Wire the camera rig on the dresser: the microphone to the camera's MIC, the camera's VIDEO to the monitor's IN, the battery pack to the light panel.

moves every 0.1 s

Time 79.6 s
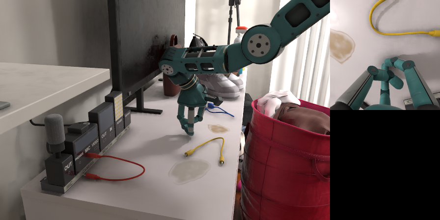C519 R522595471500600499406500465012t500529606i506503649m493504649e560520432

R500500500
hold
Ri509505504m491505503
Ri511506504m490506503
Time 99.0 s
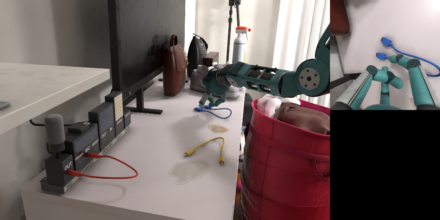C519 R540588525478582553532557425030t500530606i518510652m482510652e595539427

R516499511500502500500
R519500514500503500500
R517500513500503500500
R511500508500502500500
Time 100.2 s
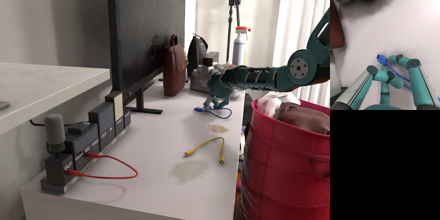C519 R546594537480582554529557423030t500530606i518510652m482510652e592535437

R499507500
Ri500500501m500500501
R500505498499499500500i501501502m500500502
Ri502501503m500500502
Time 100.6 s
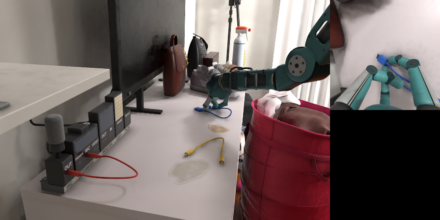C519 R546595537480582554529558424027t500530606i515509651m485509651e592534438

R501505499499500500500i503502503m499501503
Ri505503503m496502503
Ri508505504m493504504
R501505499i494496500m506496500
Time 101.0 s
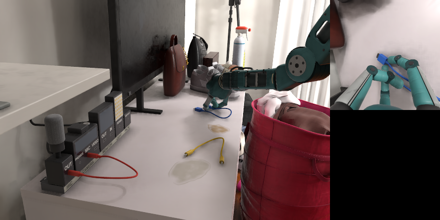C519 R546595537479582554529558424025t500530606i515508652m486508652e592534438

Ri487492492m513492492
Ri487493492m512493492
Ri494497495m506497495
Ri495498497m505498497
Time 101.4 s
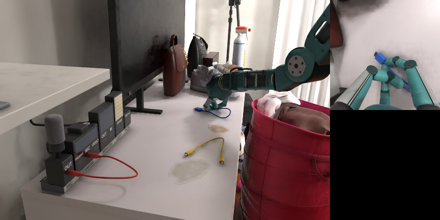C519 R546596537480582554529557423017t500530606i509505649m491505649e592534438

Ri495498498m504498498
hold
hold
Rt500499497m504498498
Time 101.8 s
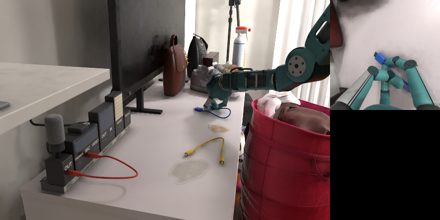C519 R546596537480582554529557423017t500530606i509505649m491505649e592534438

Rm504498499
hold
Ri496497498m503498499
Ri495496497
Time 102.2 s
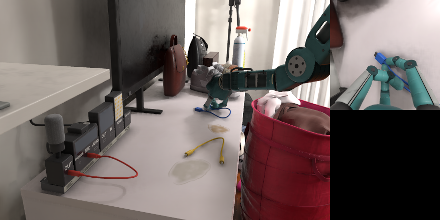C519 R546596537480582554529557423017t500529603i510506649m491505650e592534438

Ri494495497m502498499
Rt500500501i494495496m502498499
R501500500i494495496m501499499
R501499500t500501502i494494496m501499499
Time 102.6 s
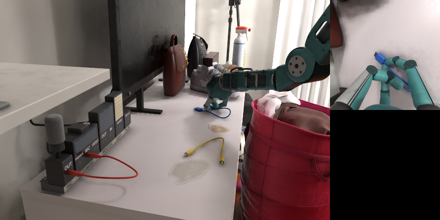C519 R546596537480582554529557423017t500529604i509505649m491505650e592534438

Ri493494496m502498499
Rt500500498i493494495m504497498
Ri494494496m505497498
Ri493496498m507496498
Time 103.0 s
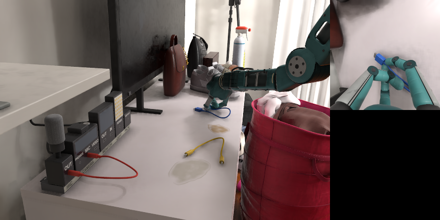C519 R546595537480582554529557423017t500529603i508505649m490506650e592534438

Ri488493492m513493492
Ri487493491
Rt500500501
Rt500500502
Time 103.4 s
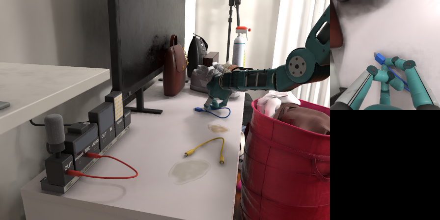C519 R546595537480582554529557423016t500529603i508504649m490506650e592534438

hold
Rt500500502
hold
hold
hold
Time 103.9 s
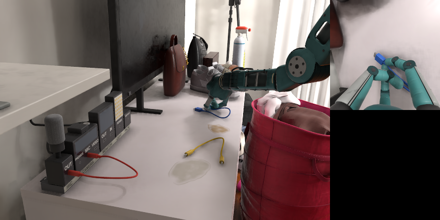C519 R546595537480582554529557423016t500529606i508504649m490506650e592534438

R500495500
R500490499
R501484497
R502480495
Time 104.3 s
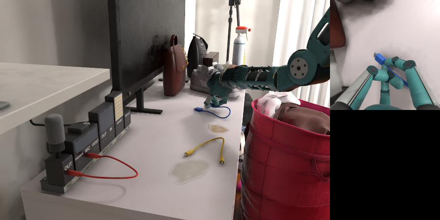C519 R546592536480582554529557423016t500529606i508504649m490506650e593536436

R502482495
R501488496
R500494498
hold
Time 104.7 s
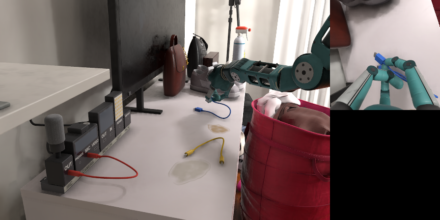C519 R547586534480582554529557423016t500529606i507504649m490506650e595537433

hold
R487498489500497500500
R473496476500495500500
R463496467500493500500
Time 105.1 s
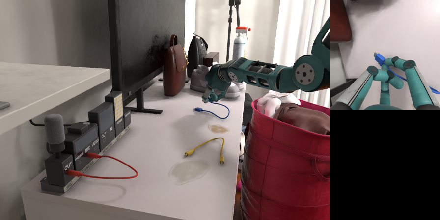C519 R541585530478582553532557424016t500529606i507504649m490506650e594538430

R459497464500492500500
R458498463500491501500
R458500461500490501500
R458501459499489501500
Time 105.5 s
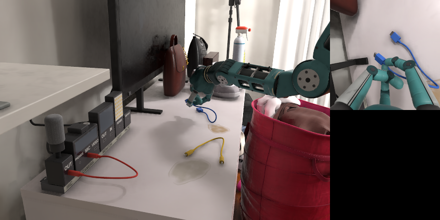C519 R524585514471582550541558429016t500529606i507504649m490506650e591539424

R457500457499489501500
R457500456498489502500
R458501455498489502500
R461501454498488503500
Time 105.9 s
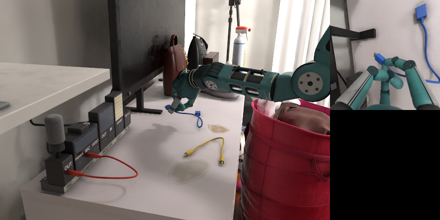C519 R506585496462582543550557435016t500529606i507504649m490506650e588540419

R464501453497488503500
R467501451496488503500
R468501449496487504500
R471501448496487504500
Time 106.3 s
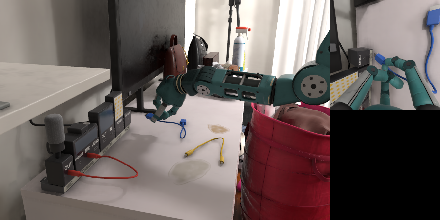C519 R491585475452582532559557443016t500529606i507504649m490506650e587540415

R474500449495487503500
R477500450494487503500
R481501451493487503500
R484502452493488502500
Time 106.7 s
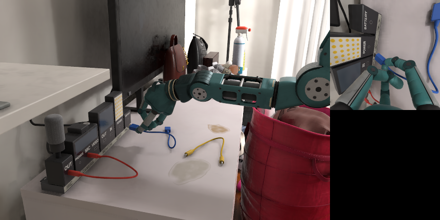C519 R481585453444581516566555450016t500529606i507504649m490506650e586541411

R485502453493488501500
R486502456493489501500
R487501461494491501500
R487501467495493501500
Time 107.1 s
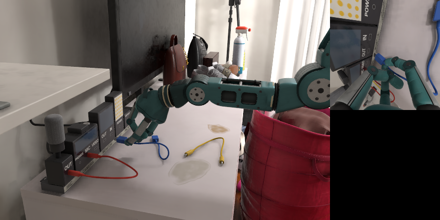C519 R475586434442581499573552456016t500529606i507504649m490506650e584540409

R488501473496494501500
R489502480497496501500
R491501487498497500500
R492500493
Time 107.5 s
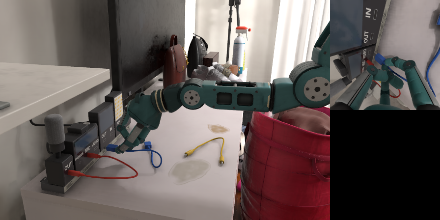C519 R470587425441581492575551458016t500529606i507504649m490506650e581539408

R494499498
R497500500
hold
hold
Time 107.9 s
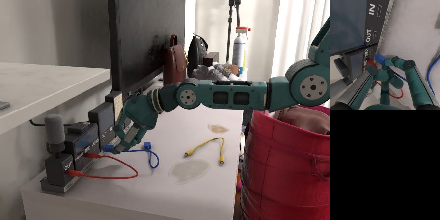C519 R468586425441581492576551458016t500529606i507504649m490506650e579538408

hold
R496501500
R492501500
R492501500
R495501500
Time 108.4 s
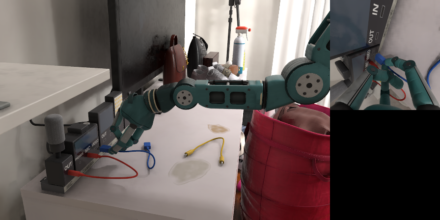C519 R466587425442581492576550458016t500529606i507504648m490506650e577537409

R496499501
R495499501
R495500502
R495500501
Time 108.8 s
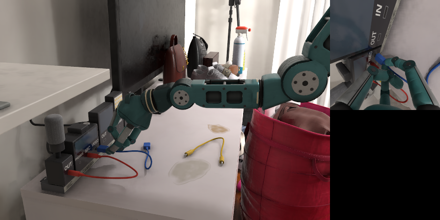C519 R464587425442581492576550458016t500529606i507504648m490506650e575536409

R496499501500500500500
hold
hold
R502498500
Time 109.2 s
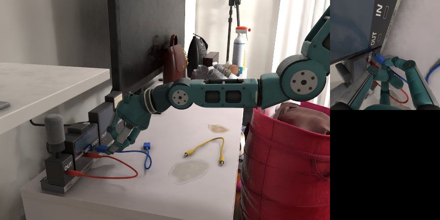C519 R464587425442581491576550458016t500529606i507504648m490506650e574536409

R507498498
hold
hold
R501499500
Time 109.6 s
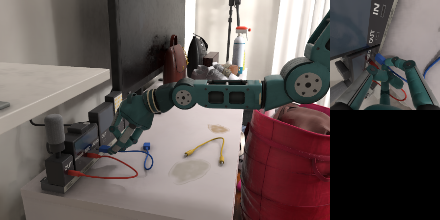C519 R466587425442581492576550458016t500529606i507504648m490506650e576537409

hold
hold
R500501500
hold
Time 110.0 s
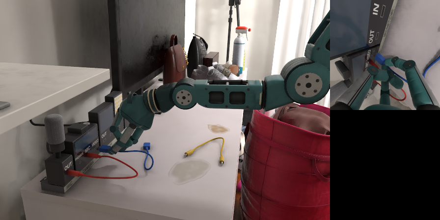C519 R466587425442581492576550458016t500529606i507504648m490506650e577537409

R499500500
R498500500
R496500501
R495500501
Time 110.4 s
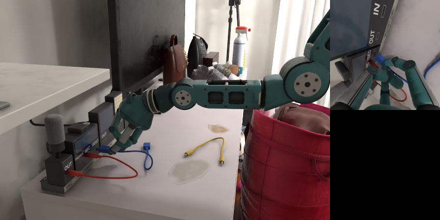C519 R465587425442581491576550458016t500529606i507504648m490506650e576537409

R495500502
R495500501
R496499501
hold
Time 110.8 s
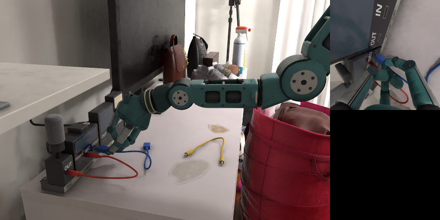C519 R464587425442581491576550458016t500529606i507504648m490506650e574536409

hold
hold
hold
R496498501
R494498502
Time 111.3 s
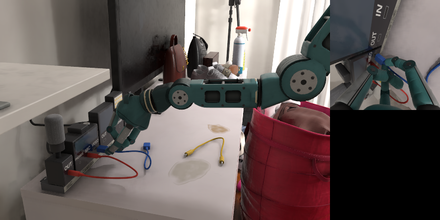C519 R464587425442581491576550458016t500529606i507504648m490506650e574536409

R492498502
R489497503
R487497503t500500501
R486497504
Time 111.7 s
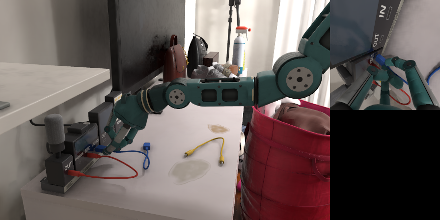C519 R462587425443581491576549458017t500529606i507504648m489506650e572535410

R485497505t500500498
Rt500499497
hold
Rt500500499
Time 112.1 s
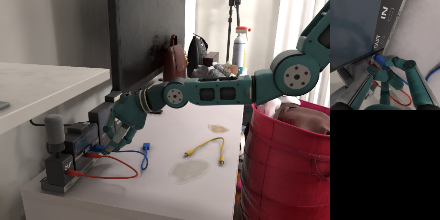C519 R462587426443582491577549459016t500528603i507504647m489506650e570534410

hold
hold
R492497502
R496497501
R499497501
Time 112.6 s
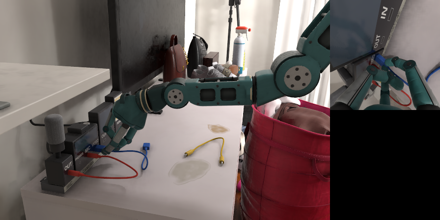C519 R462587426443581491576549458016t500529603i507504648m489506650e571534410

R502497500
R502497500
Rt500499499
R501498500
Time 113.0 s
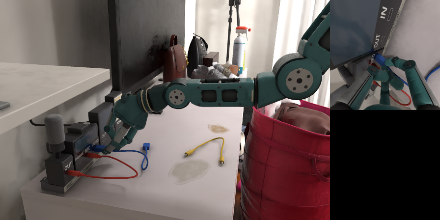C519 R462587426442581491576550458016t500529603i507504648m489506650e572535410

hold
Rt500500501i505503500m496502499
Rt500501501i506504499m494504499
Rt500501501
